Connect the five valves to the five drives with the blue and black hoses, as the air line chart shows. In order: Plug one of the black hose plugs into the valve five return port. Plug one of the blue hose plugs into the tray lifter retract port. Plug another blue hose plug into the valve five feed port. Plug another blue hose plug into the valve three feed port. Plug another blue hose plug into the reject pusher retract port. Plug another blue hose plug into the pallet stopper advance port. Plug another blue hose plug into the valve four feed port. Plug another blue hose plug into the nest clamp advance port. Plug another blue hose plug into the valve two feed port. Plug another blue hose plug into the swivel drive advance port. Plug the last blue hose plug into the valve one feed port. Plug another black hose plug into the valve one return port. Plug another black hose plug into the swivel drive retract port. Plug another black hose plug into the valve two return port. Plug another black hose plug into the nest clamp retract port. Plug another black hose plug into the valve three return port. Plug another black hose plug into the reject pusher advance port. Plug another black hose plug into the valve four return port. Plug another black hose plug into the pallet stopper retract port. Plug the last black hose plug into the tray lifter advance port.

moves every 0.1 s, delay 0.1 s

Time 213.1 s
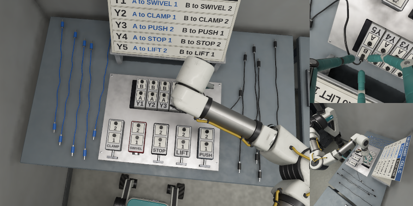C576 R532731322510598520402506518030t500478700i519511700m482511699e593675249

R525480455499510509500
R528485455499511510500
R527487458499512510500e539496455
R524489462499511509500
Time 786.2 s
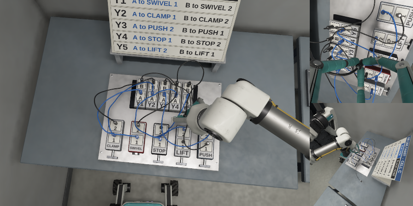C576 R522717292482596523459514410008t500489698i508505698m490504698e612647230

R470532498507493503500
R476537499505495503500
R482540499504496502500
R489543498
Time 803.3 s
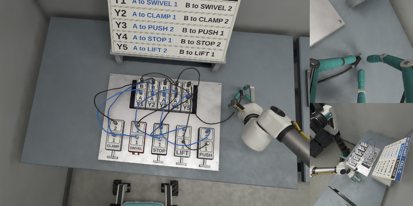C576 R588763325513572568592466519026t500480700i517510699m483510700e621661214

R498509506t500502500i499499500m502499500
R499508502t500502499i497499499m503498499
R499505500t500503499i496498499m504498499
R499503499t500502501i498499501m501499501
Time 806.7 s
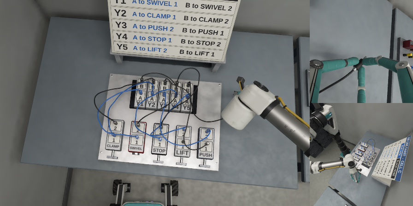C576 R594748319549578540584470456009t500487699i507504698m490506699e613657229

R500491492499520500500
R498492492499520500500m504497498
R495493492499520500500
R494495492499520500500
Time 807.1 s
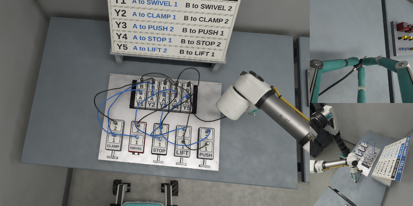C576 R595745316556579526572470438009t500487699i507504698m490506699e610656234

R493496491500520500500
R493496491500520499500
R493496491500520499500
R494496491500520499500
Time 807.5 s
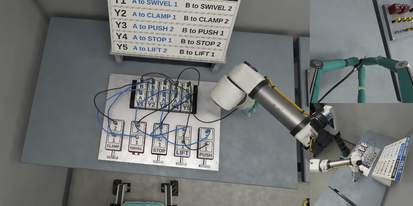C576 R593744313560579512556470423009t500488699i508504698m490507699e605657240

R493497491500520500500
R493497491500520500500
R493496490500520500500
R493496490500520500500m503495499
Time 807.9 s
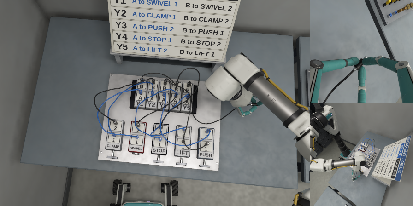C576 R591743309562579498536469412009t500488699i508504698m490507699e601658245

R493496491500520500500
R493497491500520500500e489499510
R493498491500520500500e488495511
R492498492500520500500e487492511
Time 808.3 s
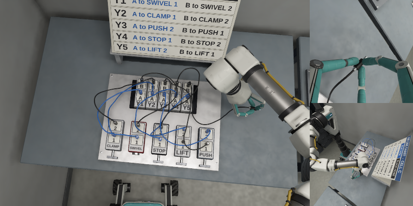C576 R589743305559579483514469406009t500488699i508504698m490506699e597660248

R491498493499520500500e486493512
R489499493499520499500e485494513
R488500493499520499500e485495512
R488500494500520499500e486496511
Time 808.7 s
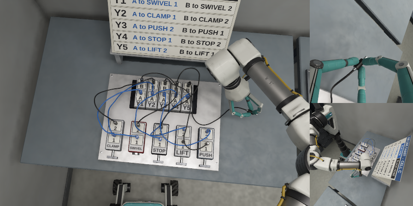C576 R586743302554579469491469405009t500488699i508504698m490506699e592657252

R488499494500520500500e487496510
R488500493500520499500
R488500493499520499500
R488499494499520500500e491505506
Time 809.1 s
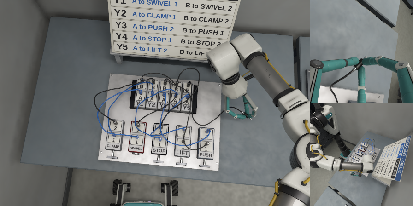C576 R582743299545578457469468410009t500488699i508504698m490506699e588655256

R488500493499520500500
R488499493500520499500e493503505
R488501493499520499500
R488500493499520499500
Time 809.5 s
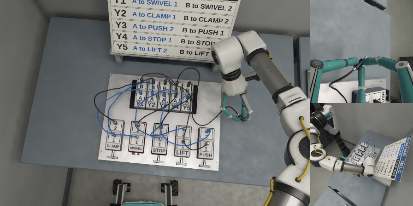C576 R577743296534577447449468420009t500488699i508504698m490506699e586657257

R488500494498520500500
R487501494498519500500
R486502495497519499500
R485503496496519499500
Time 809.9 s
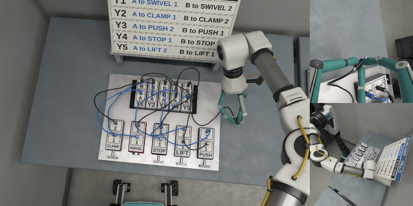C576 R573744294521576439431467435009t500488699i508504698m490506699e585659258

R484504496496520499500
R484504496496520500500
R485504496496520500500
R486505496496519500500
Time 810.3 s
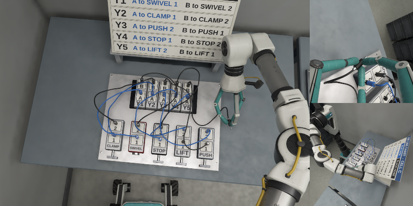C576 R567745293507573432418465454009t500488699i508504698m490506699e583664259

R487507496496519500500
R488509496496519500500
R489511496496520500500
R490512496497520500500
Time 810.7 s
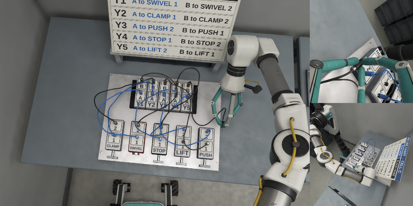C576 R561748291491569429410463476009t500488699i508504698m490506699e582670258

R491512496497518501500
R492511497498516501500
R493508497498513501500
R494505498499510500500m504497499
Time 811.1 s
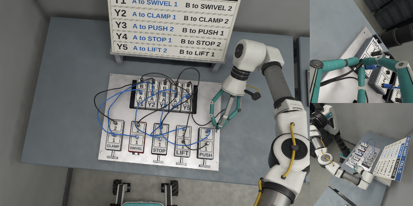C576 R557752291475567430407462497009t500488699i508504698m490506699e584675256

R497502498499506500500
hold
hold
hold
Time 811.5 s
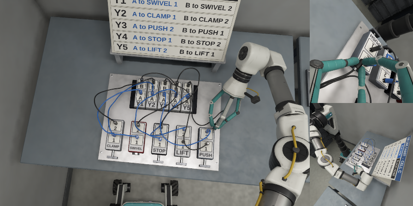C576 R556754291469565431408462506009t500488699i508504698m490507700e585677255

hold
R499499498
R499499497
hold
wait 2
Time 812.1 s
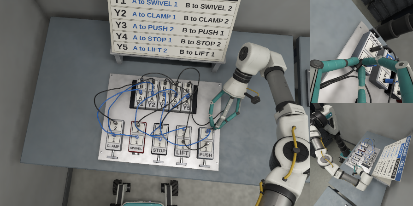C576 R556754290469565431408462506009t500488699i508504698m490507700e585677255

hold
hold
hold
hold
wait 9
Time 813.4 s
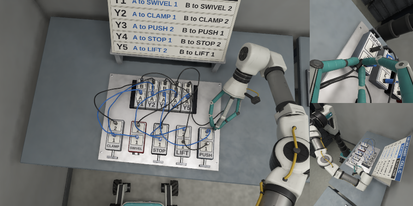C576 R556754290469565431408462506009t500488699i508504698m490507700e585677255

hold
hold
hold
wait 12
Rm504495498
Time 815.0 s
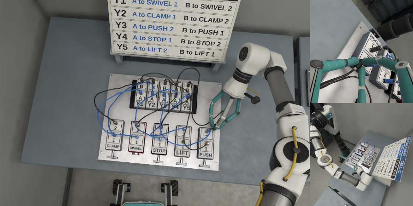C576 R556754290469565431408462506009t500488699i508504698m490507700e585677255

hold
hold
hold
hold
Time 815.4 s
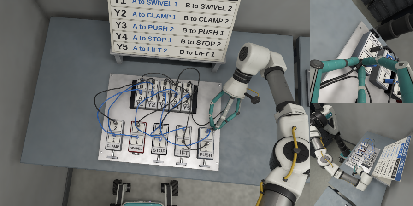C576 R556754290469565431408462506009t500488699i508504698m490507699e585677255

hold
hold
hold
hold
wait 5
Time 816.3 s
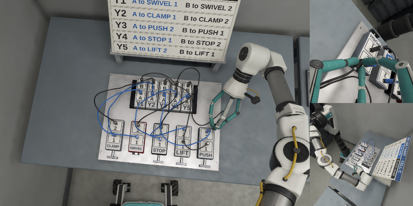C576 R556754290469565431408462506009t500488699i508504698m490507699e585677255

hold
hold
hold
hold
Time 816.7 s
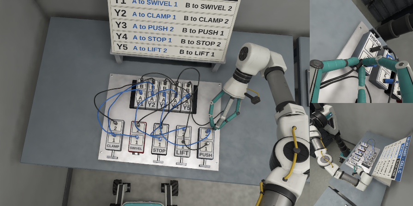C576 R556754290469565431408462506009t500488699i508504698m490507699e585677255

hold
R498501498500499500500
R497504498
R497506498500498499500
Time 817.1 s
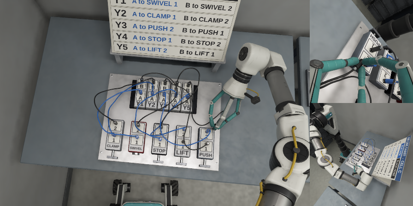C576 R556754290469565431408462506009t500488699i508504698m490507699e585677255

R498507499
R498505499
R498504498t500502499m503497498
R498504498t500501500m501499500
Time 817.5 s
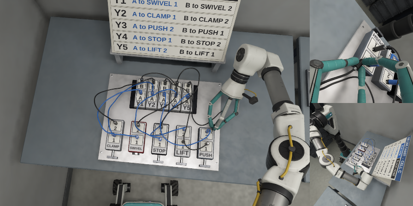C576 R556757290470565431407463504009t500488699i508504698m490506699e583678256

R498506498501500500500t500499500m499500500
R498505498t500499500i501501500m498500500
Rt500498500i501500500m497501500
Rt500498500
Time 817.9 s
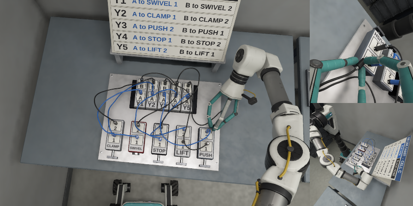C576 R555758290470566431407462504013t500486699i511506698m489507699e583679256

Rt500499500i498500500
hold
Ri496499499
hold
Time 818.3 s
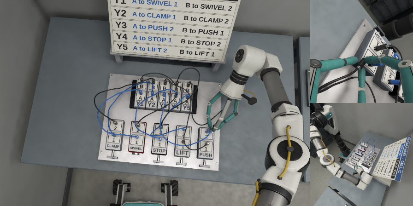C576 R555758290470566431407462504017t500485699i513507698m488508699e583679256

Ri495498499
hold
Ri495498499
Ri494498499
hold
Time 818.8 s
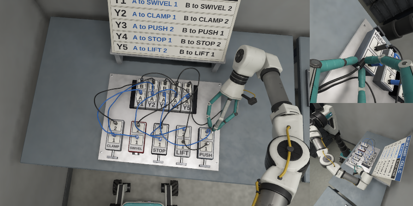C576 R555758290470566431407462504017t500485699i513507698m488508699e583679256

hold
Ri494498500
hold
Rt500503500i502502501m502498500
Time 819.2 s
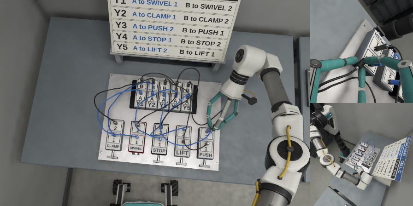C576 R555758290470566431407462504016t500485699i511506698m488508699e583679256

Rt500503499i497499499m505496498
Rt500505498i493496498m508494497
hold
Ri492496498m505498498
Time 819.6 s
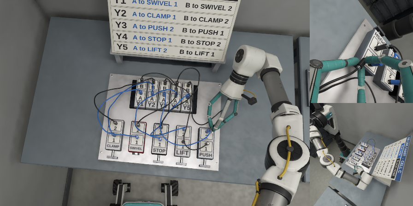C576 R555758290470566431407462504011t500488698i513507698m491504698e583679256

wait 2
Rt500503499i491495497m506498498
R499499498t500504499i489494497m508497498
R499497498t500506498i488494496m509496497
R499495498i487493496m510496496
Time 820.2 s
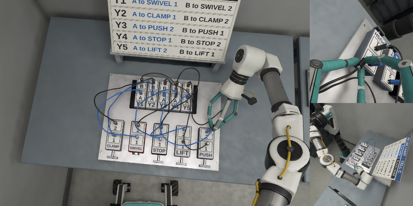C576 R555758290470566431407462504010t500489698i513507698m491504698e583679256

R499491498t500507497i486492495m512495495
R499490499t500508497i485491494m513495495
R499492499t500506498i488493495m510497496
hold
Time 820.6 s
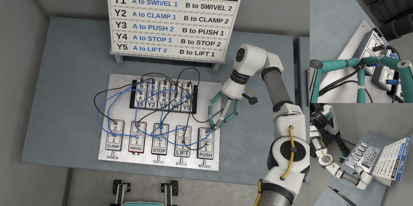C576 R555756290470566431407463504008t500490697i511506698m492504697e584678255

hold
hold
R499491499503499499500
R499483499506499498500
R499472500511498496500
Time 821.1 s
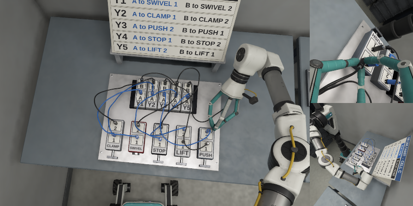C576 R555755290471566431407463504008t500490697i511506698m492504697e585677255

R500466500514498494500
R497463499516497493500e530463481
R494463498517497494500
R489466496517496494500
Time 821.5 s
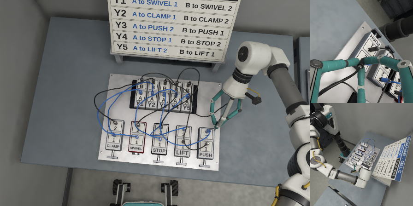C576 R556746292477578441405468496008t500490697i511506698m493504697e595667250

R485469495518496495500
R483472494518496495500
R483474493517495495500
R484475492517495494500
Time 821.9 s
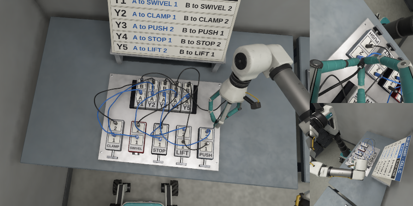C576 R552736292485590458404477486008t500490697i511506698m493504697e603657243

R483475491517495494500
R482476490517495495500
R480480488517495496500
R478485485517494496500
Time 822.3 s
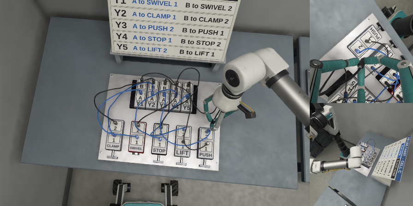C576 R548729290493597477404487476008t500490697i511506698m493504697e607651237

R475489483516493496500
R473491481516493497500
R472494480516492497500
R472495479517492497500
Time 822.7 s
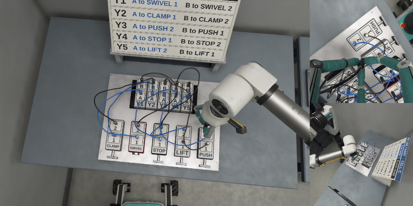C576 R540725287499600496406498467008t500490697i511506698m493504697e610648233

R472496480517492497500
R473498480516493498500e500493498
R474502481515493498500t500505499i487492495m509497497
R475512483512494498500
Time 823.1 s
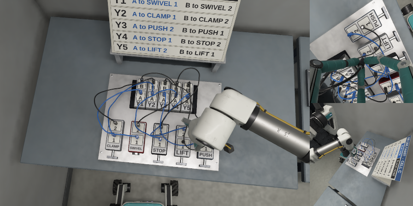C576 R532724281502599516409508459008t500490697i511506698m493504697e610646232

R476524485510495498500
R480533490507497499500
R484539493505498499500e491515514
R490539494
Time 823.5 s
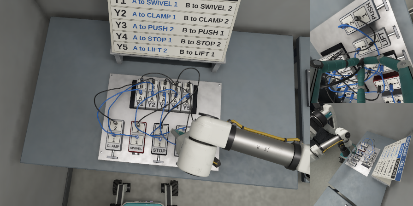C576 R524731277502596529412516455008t500489698i511506698m493504697e607647237

R494536496
R498528498
R499521498
R499512498
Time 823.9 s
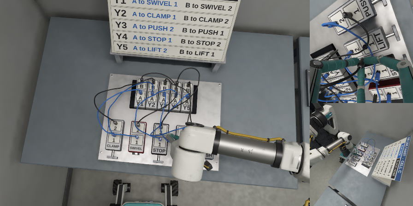C576 R522743276503595531412517455008t500489698i511506698m493504697e604652241

hold
hold
R499499499
hold
Rm508496497
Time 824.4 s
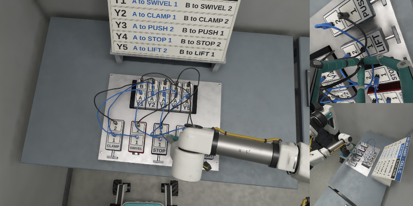C576 R522747276503595531412517455008t500489698i511505698m493504697e604654241

hold
hold
R499499500
hold
